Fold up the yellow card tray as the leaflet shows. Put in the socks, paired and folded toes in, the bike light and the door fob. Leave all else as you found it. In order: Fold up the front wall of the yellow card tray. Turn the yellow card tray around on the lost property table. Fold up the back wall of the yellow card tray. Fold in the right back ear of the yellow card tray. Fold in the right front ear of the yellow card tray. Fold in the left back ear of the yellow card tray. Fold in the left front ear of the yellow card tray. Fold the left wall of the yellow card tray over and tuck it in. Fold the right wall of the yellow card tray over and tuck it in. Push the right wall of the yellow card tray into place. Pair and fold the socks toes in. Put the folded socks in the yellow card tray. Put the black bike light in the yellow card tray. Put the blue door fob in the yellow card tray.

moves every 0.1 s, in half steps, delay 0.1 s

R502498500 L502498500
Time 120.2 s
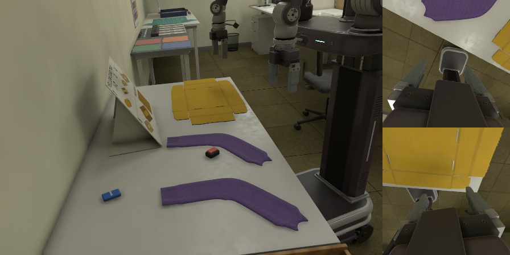C527 R531597636500600500465500594094e563479623 L571592492500600500465500594094e600472500

B501496500
B503487500
B506474500
B508461500
B511451500
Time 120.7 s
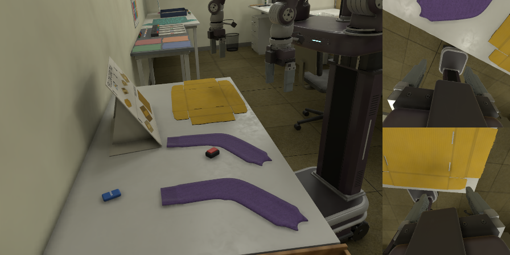C527 R526596643500600500465500594094e557479632 L566592499500600500465500594094e594472509

B512443499
B513438499
B514437500
B514439500
B512443499
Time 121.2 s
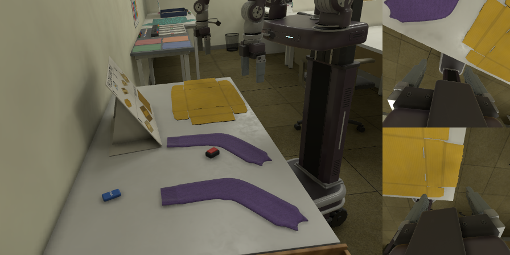C527 R508597671500600500465500594094e540479659 L548592528500600500465500594094e577472536

L504500496 B510450499
B509461500
B506473500
B503486500
B501496493
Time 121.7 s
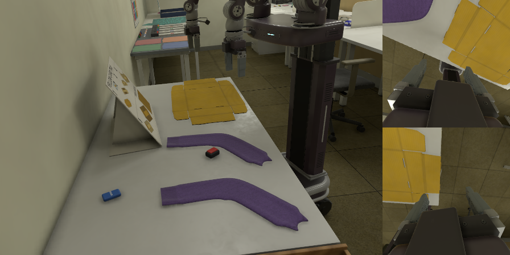C527 R498597687500600500465500594094e530478674 L538592543501600500465500594094e567472551

B500501479
B500501461
B500500446
B500500438
B500500437
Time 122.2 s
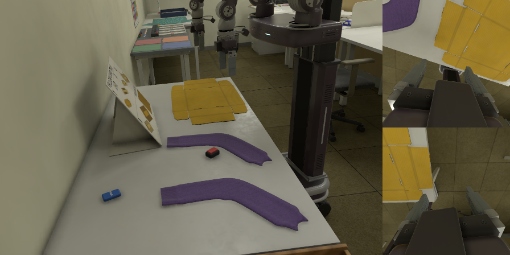C527 R510597703500600500479500598094e540479686 L528592555500600500479500598094e558472559

B500500443
B500500455
B500500473
hold
hold
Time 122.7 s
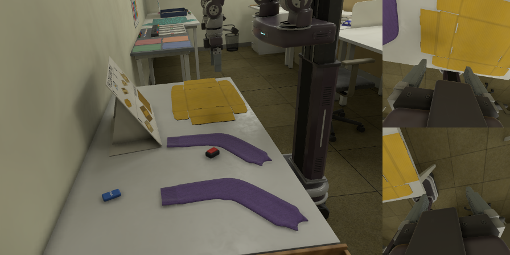C527 R523597716500600500493500600094e550479695 L521592567500600500492500600094e551472567

hold
hold
hold
R506502482500494500500 L500504502
R511506462500486500500 L498512506
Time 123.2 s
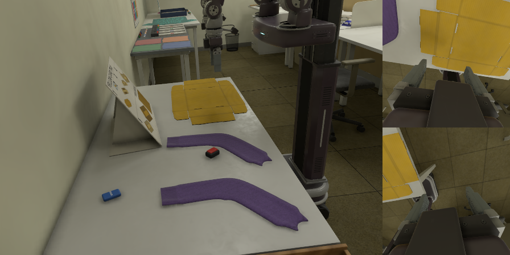C527 R523597715500600500491500600094e549479694 L521592567500600500492500600094e551472567

R511508450500480500500 L498518508
R513510444500478502500 L498522508
R516512440500476502500 L496522510
R516514436500474500500 L496524512
R516516432500472500500 L496526512
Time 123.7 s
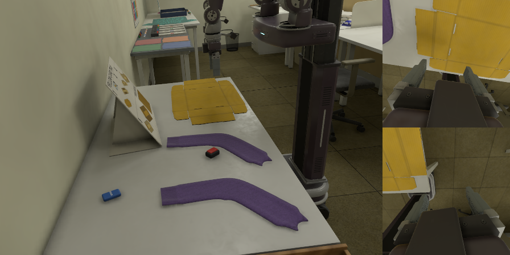C527 R526601700500600500471499596094e547478687 L519598569500600500492500600094e546476569

R516518430500472500500 L496530512
R516518428498470502500 L494530512
R516518426498468502500 L494530514
R516520426500466500500 L494530516
R516522424500466500500 L494532518
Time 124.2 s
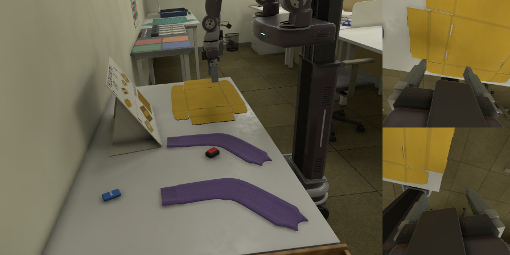C527 R529606681499600500445499584094e543480677 L517607573501600500492500600094e541484571

R514524424500466502500 L494532518
R516526426500466502500 L494532518
R518526428500464500500 L492532518
R516526430500464500500 L492534516
R516528430500464502500 L492534516
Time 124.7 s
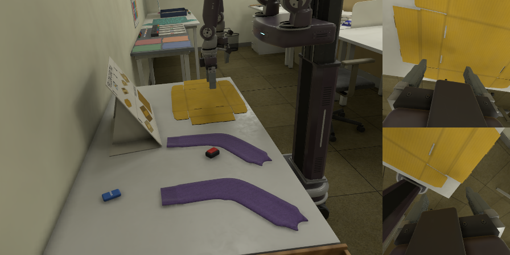C527 R532613663499600501422499562094e538486662 L515616578501600500492500600094e536492575

R516530432498464502500 L494534516
R516530434498464500500 L494532516
R514532438498466502500 L494532516
R513532442500466502500 L492530516
R511530446500468502500 L492530514
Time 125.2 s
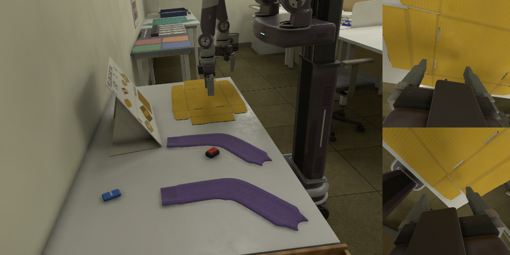C527 R536622646498600501406498535094e536495645 L513625582501600500492500600094e532501579

R509530448500468500500 L494528514
R509530452498470500500 L494528514
R507530454498472500500 L494526514
R507530458498474502500 L496524514
R507528460500476502500 L498522512
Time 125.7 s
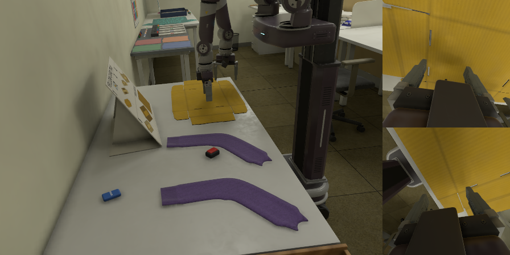C527 R538631633497600500400497507094e536503632 L510633586501600500492500600094e530508582

R507524464500476500500 L496520510
R507520470500480500500 L498518508
R507518476498484500500 L498516508
R504510486498490502500e514512496 Le496510504
hold
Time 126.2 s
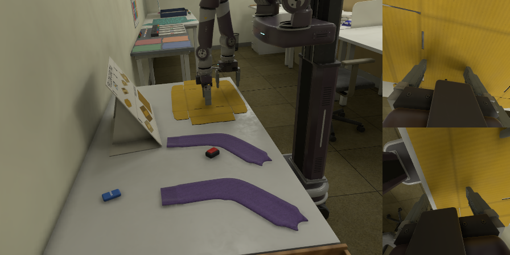C527 R539636626496600500400496492094e539508625 L510637588500600500492500600094e529513584

hold
hold
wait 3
L502498502
hold
hold
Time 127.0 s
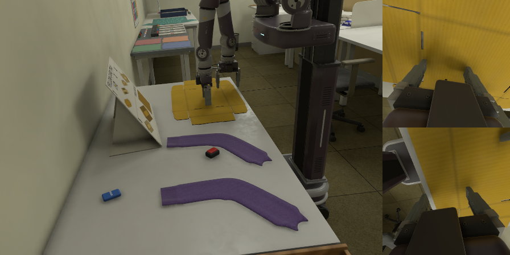C527 R539635626496600499400496492094e540508626 L510637588500600500492500600094e529513584

L502498500
hold
L502504500
L502518502
L502524504
L502520502
L502520502
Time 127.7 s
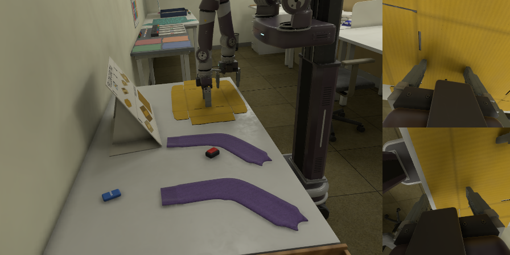C527 R539635626496600499400496492094e540508626 L510639588500600500492500600094e528515584

L502516502
L502514502
hold
L502512502
hold
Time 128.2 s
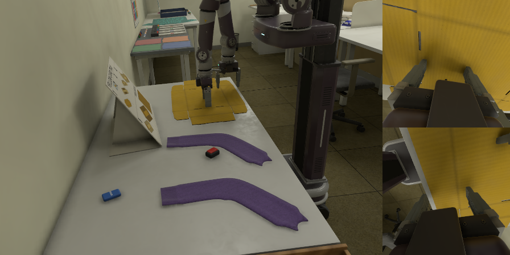C527 R539635626496600499400496492094e539508626 L510639588500600500492500600094e528515584

hold
R498502500
R496506500
R496510500
R496510500
R496510500
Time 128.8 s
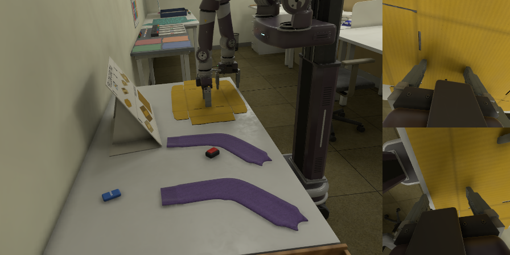C527 R538637626496600499400496492094e539510626 L510639588500600500492500600094e528515584

R498510500
R500508500
R500504500
R500502500
R500502500
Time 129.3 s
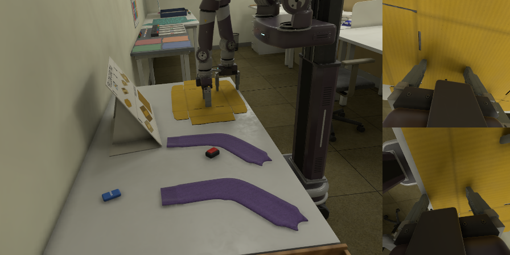C527 R538639626496600499400496492094e538512625 L510639588500600500492500600094e528515584

R500504502
R500504502
R500500500
hold
hold
R500500502
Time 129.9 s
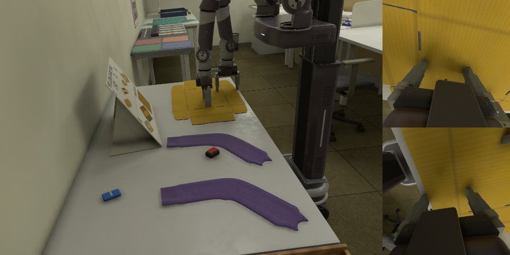C527 R538640626496600499400496492094e538513625 L510639588500600500492500600094e528515584

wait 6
R498498502
hold
R496500500
hold
R496500500
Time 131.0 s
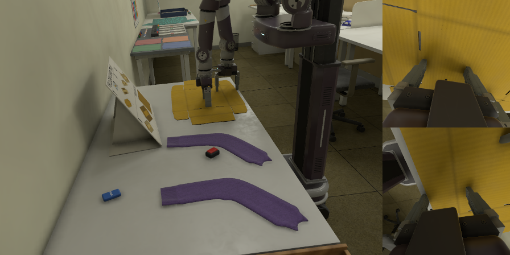C527 R537640626497600500400497492094e538513626 L510639588500600500492500600094e528515584

R496500500500500500500
hold
R496498500
R494498500
hold
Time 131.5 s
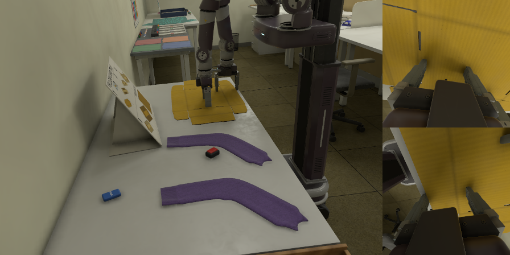C527 R537639626497600500400497492094e538513626 L510639588500600500492500600094e528515584

hold
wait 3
R494498498
hold
R492496498
R492494498
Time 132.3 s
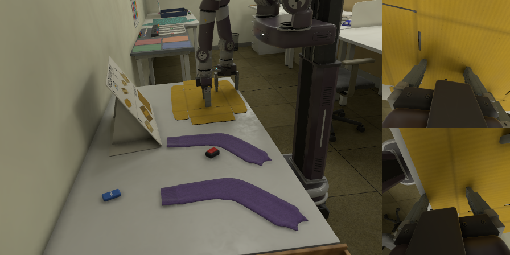C527 R537639626497600500400497492094e538512626 L509639588500600500492500600094e528515584

R494490498 L504512500
R494488496
R494488496
R496488498
R498488500 L504514500
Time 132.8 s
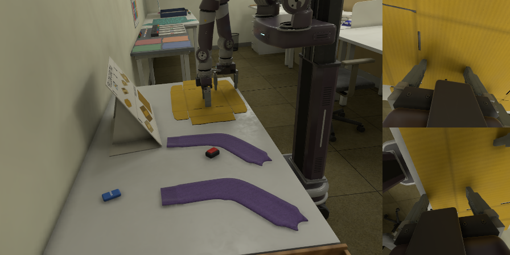C527 R536637626497600500400497492094e538510626 L509639589500600500492500600094e528515584

R498486500
R498486500
R496484500 L504512500
R494484500
R494486500
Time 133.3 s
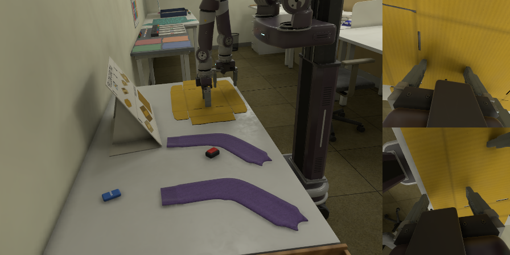C527 R535633626496600499400496492094e538506627 L509639589500600500492500600094e528515584

R496490500
hold
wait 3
L504514500
L504518500
L504520500
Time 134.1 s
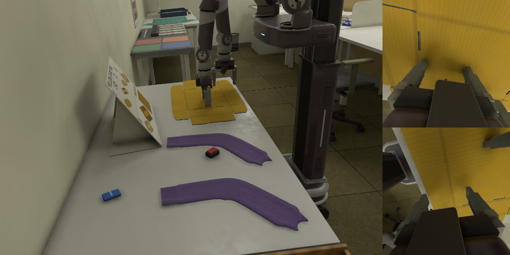C527 R534632626497600500400497492094e538505628 L509639589500600500492500600094e528515584

L504522500
hold
hold
R504512500 L504524500
R510524500
R510532500
